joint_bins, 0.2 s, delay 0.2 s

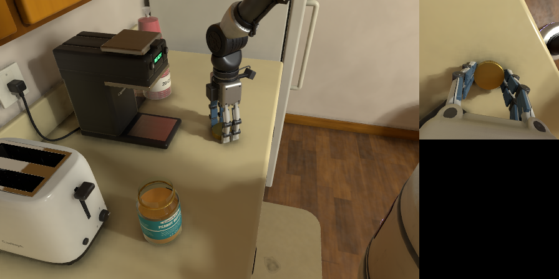R joints -11 65 73 0 42 -72, 602 106 20, 0 0 -100, -99 13 0, 66. Torso joints 205. Camera 41 484 533, 67 -39 -64, -51 -86 0

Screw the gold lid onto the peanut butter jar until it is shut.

125 111 139 131 133 104 114 128
